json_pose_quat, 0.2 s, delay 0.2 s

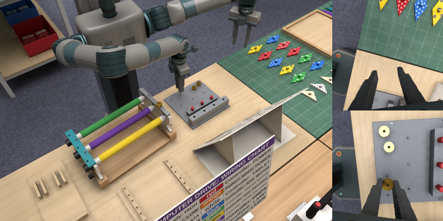R 373 176 916, 0 0 -100, 99 -11 0, 23. L 397 499 1059, 0 0 -100, 87 50 0, 45. Base. Camera 1224 -318 1902, -58 28 -76, 49 87 -6
{"right": {"position": [0.373, 0.176, 0.916], "rotation": [0.001, -0.743, -0.669, -0.001], "gripper": 0.023}, "left": {"position": [0.397, 0.499, 1.059], "rotation": [0.001, -0.501, -0.865, 0.001], "gripper": 0.045}, "base": [0.000, 0.000, 0.000]}

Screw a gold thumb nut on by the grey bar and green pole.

{"right": {"position": [0.374, 0.168, 0.951], "rotation": [0.002, -0.618, -0.786, -0.001], "gripper": 0.000}, "left": {"rotation": [0.001, -0.501, -0.865, 0.000]}}
